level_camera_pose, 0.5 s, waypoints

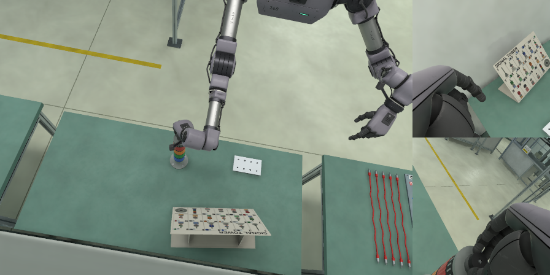R -6 1131 503, 0 100 0, -36 0 93, 17, tips 14 30 124, 22 62 124, 5 63 125, -12 43 56, -28 40 51. L 671 898 462, -23 97 12, 38 -3 93, 48, tips 15 -3 124, 24 -90 126, 5 -43 74, -11 -40 66, -27 -38 59. Base. Camera 1452, 9 91 41, 99 -10 0
R498783376500600500464500593017t500500500i500500500m500500500r500500500l500500500 L668724365477597512538497593048t500500500i500500500m500500500r500500500l500500500 B500500500

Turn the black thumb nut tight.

R499783376501600500446501584021t500498500i500502500m500501500 L668725366478597512538497593048r500500499
